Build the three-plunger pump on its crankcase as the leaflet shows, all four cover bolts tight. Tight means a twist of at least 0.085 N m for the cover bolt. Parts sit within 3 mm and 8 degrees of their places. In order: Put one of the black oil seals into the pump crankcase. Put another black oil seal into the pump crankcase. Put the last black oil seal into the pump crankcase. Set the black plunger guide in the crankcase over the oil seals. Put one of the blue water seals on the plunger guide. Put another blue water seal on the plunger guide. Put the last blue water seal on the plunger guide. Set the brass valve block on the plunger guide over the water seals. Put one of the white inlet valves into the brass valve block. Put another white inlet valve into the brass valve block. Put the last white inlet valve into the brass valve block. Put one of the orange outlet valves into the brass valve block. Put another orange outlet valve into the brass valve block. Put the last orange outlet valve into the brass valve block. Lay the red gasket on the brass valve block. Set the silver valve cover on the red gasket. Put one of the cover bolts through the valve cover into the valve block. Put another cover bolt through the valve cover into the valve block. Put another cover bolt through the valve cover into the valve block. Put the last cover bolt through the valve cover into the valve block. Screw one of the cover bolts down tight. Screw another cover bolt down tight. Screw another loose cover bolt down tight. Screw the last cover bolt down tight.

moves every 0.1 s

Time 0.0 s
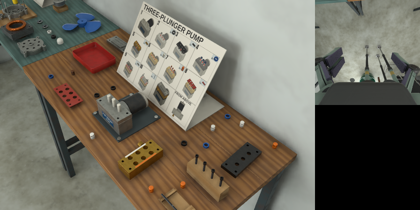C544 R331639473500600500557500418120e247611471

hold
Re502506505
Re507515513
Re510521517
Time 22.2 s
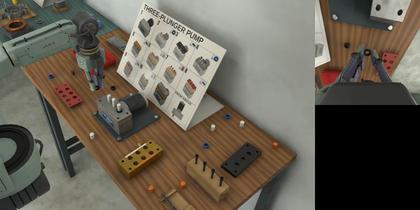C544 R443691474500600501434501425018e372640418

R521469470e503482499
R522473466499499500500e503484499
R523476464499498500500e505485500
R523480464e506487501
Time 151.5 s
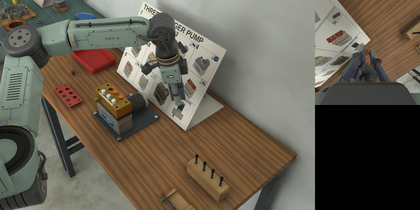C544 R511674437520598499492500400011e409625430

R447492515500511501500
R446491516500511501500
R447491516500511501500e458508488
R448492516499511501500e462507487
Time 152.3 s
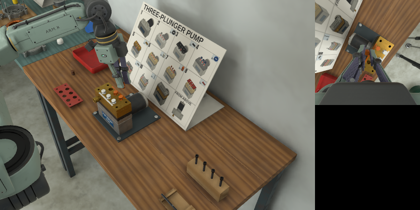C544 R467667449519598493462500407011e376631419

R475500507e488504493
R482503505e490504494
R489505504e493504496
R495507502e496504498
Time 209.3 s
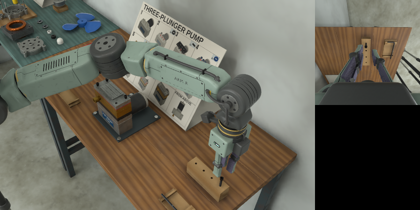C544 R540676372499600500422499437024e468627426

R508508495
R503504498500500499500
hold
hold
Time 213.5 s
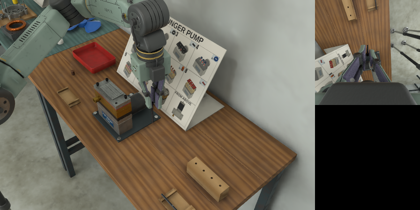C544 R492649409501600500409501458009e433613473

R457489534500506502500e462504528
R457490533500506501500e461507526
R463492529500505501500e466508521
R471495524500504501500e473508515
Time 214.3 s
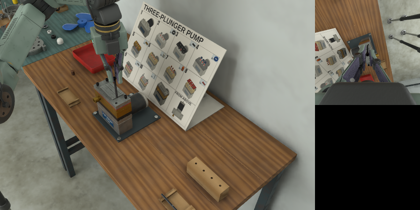C544 R468645428501600500405501467009e407616488

R499505501e495496500
R500502501500500501500
hold
hold
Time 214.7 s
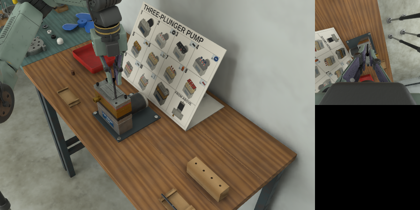C544 R467647428500600500405500467009e405615488

R499503501
R498507503
R499508503
R500507502
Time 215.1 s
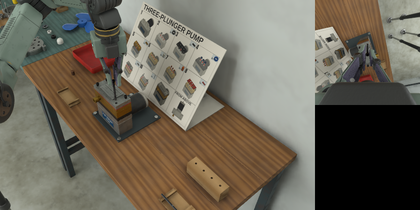C544 R467649429500600500405500467009e405617488

R500506500
R500505500
R500505500
R500505500
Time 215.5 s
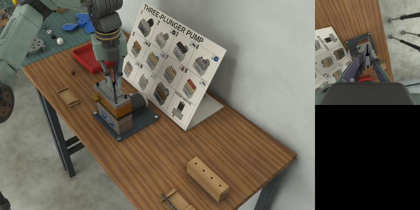C544 R467651429500600500405500467009e405618489

R500505500
R500505500
R500504500
hold
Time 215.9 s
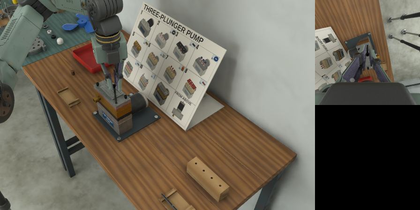C544 R467653429500600500405500467009e405619489

hold
hold
R500504500
R500510499
R500517499e499506502
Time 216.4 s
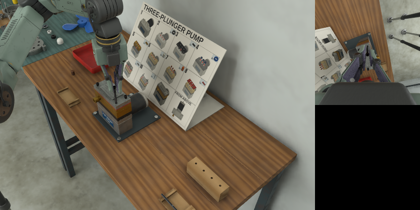C544 R467656429500600500405500467009e405620490

R500522500e497507503
R500521500
R500518500
R500514500
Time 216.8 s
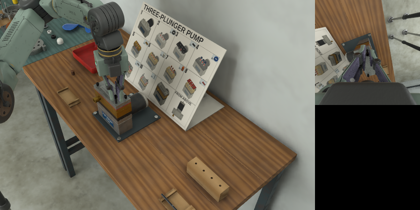C544 R467664429500600500405500467009e404624491

R499511500
R500507500
R500505500
R500503500
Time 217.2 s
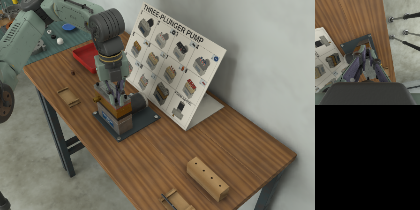C544 R467668429500600500405500467009e404626492

hold
hold
R500500500500500499509
hold
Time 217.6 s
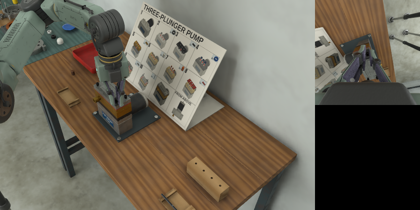C544 R467668429500600500405500467010e404626492

hold
hold
R500500500500502500500
R500502499500508500500
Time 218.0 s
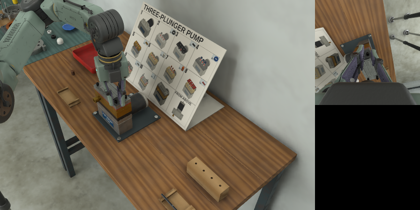C544 R467668429500600500405500468018e404626492

R500504497500513500496
R503504492500510500500
R505501490e510496496
R505500499
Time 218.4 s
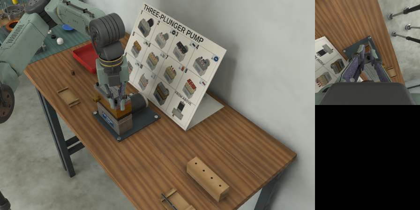C544 R468670426500600500402500481014e408628491

R502500510
R497501513500500500500
R491500512e483494503
R489500508e483485500
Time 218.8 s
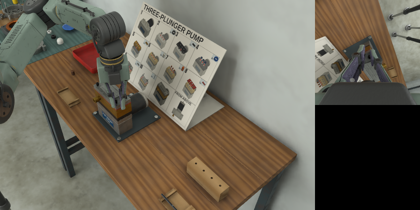C544 R467670428500600499402500482014e404628492

R491500500e490483497
R497500488e504487494
R500500483
R504500488
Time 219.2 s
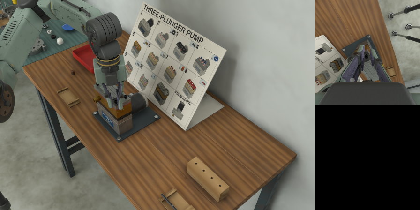C544 R466670427501600500402501481015e403622491

R508500496
R508499506
R504500513
R497500514
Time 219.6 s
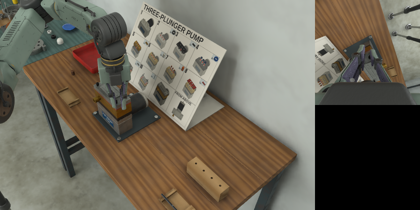C544 R469669428500600499402500481014e405623491

R491500512
R489501508
R490500502e495494499
R497500488
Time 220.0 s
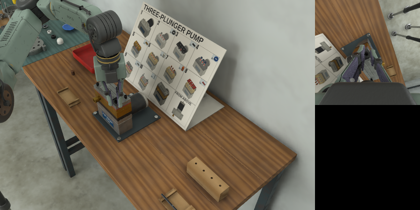C544 R465670430501600499402501481015e401624492

R500500483
R503500489
R507500497
R507500506
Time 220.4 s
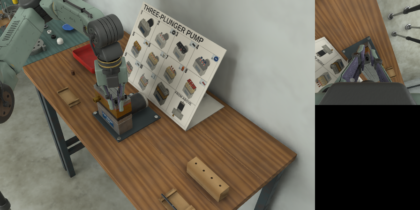C544 R467670426501600500402501481014e405622490

R504500513
R497500514
R492500513
R489500509e488497502
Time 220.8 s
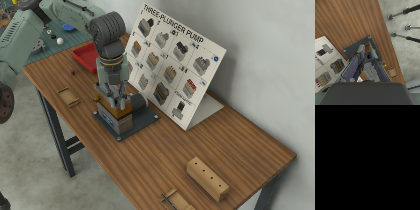C544 R467670429500600499402500481014e402625492

R492499497
R497499486
R501500482
R504499486
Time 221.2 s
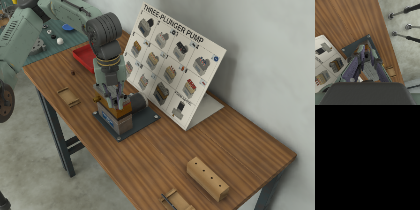C544 R466670427501600500402501481015e403622491

R507499496
R508500507
R504501513
R497500513
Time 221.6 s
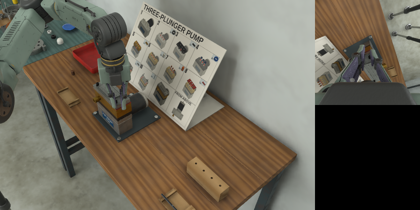C544 R468670428500600499402500481014e405623491

R491499513e485501504
R489499509e488497502
R492499499e497495499
R497500486e508494496
